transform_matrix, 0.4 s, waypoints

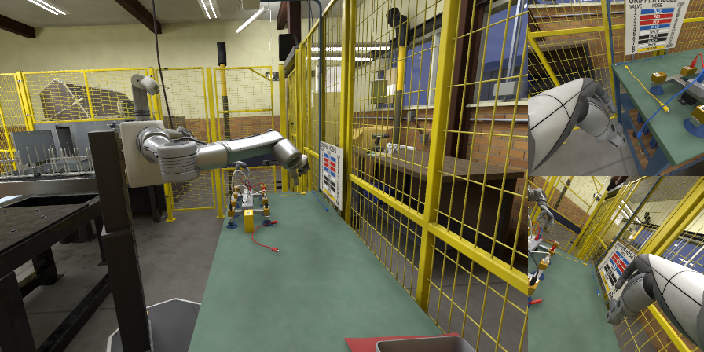R 581 -471 1112, 36 31 -88, 67 57 48, 13, tips 16 31 122, 18 71 123, 7 47 80, -11 44 72. L 662 370 945, -18 -48 -86, -91 41 -4, 13, tips 16 -30 122, 18 -71 123, 7 -47 81, -11 -44 72. Base. Camera -4 -1354 1369, 42 88 -22, 90 -44 -4
right matrix: -0.647 0.670 0.363 0.581 0.762 0.569 0.309 -0.471 0.001 0.477 -0.879 1.112; gripper: 0.013; thumb: 0.016 0.031 0.122; index: 0.018 0.071 0.123; middle: 0.007 0.047 0.080; ring: -0.011 0.044 0.072
left matrix: -0.367 -0.913 -0.176 0.662 -0.777 0.405 -0.481 0.370 0.511 -0.040 -0.859 0.945; gripper: 0.013; thumb: 0.016 -0.030 0.122; index: 0.018 -0.071 0.123; middle: 0.007 -0.047 0.081; ring: -0.011 -0.044 0.072
base: 0.000 0.000 0.000

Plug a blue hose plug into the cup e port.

right matrix: -0.647 0.670 0.363 0.581 0.762 0.569 0.310 -0.471 0.001 0.477 -0.879 1.112; thumb: 0.017 0.030 0.122; ring: -0.011 0.044 0.071
left matrix: -0.345 -0.915 -0.210 0.673 -0.803 0.403 -0.439 0.344 0.486 0.017 -0.874 0.795; gripper: 0.012; index: 0.018 -0.071 0.124; ring: -0.011 -0.043 0.071
